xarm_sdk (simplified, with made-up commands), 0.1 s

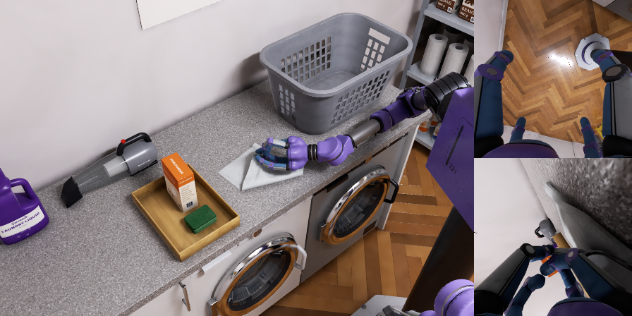R 560 -484 66, 90 -38 -20, 32 91 -28, 1, tips 0 -10 179, -19 0 147, 0 10 179, -34 0 132. L 444 406 257, 0 0 -100, 0 -100 0, 195, tips 0 110 179, 110 0 179, 0 -110 179, -110 0 179. Camera 886 667 1266, -14 -69 -71, -97 23 -3
right.set_servo_cartesian([560.3, -484.4, 65.9, -125.9, 69.9, -147.1])
right.set_gripper_position(5)
right.move_thumb(0.0, -10.4, 178.7)
right.move_index(-18.7, -0.2, 147.0)
right.move_middle(0.2, 10.5, 179.3)
right.move_ring(-34.1, 0.1, 132.2)
left.set_servo_cartesian([444.0, 405.6, 256.8, 180.0, 0.0, 0.0])
left.set_gripper_position(850)
left.move_thumb(0.0, 109.8, 178.8)
left.move_index(109.9, 0.0, 178.8)
left.move_middle(0.0, -109.9, 178.8)
left.move_ring(-109.9, 0.0, 178.8)

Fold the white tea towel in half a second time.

right.set_servo_cartesian([584.3, -493.2, 61.3, -131.5, 64.5, -151.2])
right.set_gripper_position(1)
right.move_thumb(0.0, -9.7, 178.4)
right.move_index(-18.5, -0.2, 147.3)
right.move_middle(0.0, 10.0, 178.2)
right.move_ring(-34.0, 0.1, 132.7)
left.set_servo_cartesian([444.1, 405.5, 256.7, 180.0, 0.0, 0.0])
